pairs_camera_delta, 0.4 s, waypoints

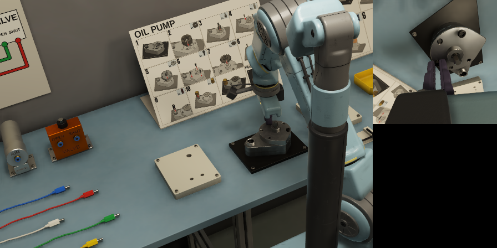R 222 -19 1440, 13 78 61, 10 60 -79, 9. Camera 972, -12 -78 -61

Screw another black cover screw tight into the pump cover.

position x=+3 y=+1 z=+0 rotation rx=+6.5 ry=+38.2 rz=+30.3 grip=-9
